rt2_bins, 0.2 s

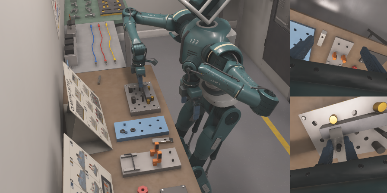R 343 -121 76, 0 0 -100, 15 99 0, 25. L 269 351 226, 0 0 -100, 0 100 0, 110. Base. Camera 776 1389 1108, -24 -78 -58, -95 31 -3

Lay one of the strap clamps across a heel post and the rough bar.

0 128 128 127 128 128 128 161 128 128 128 128 128 128 0 128 128 128
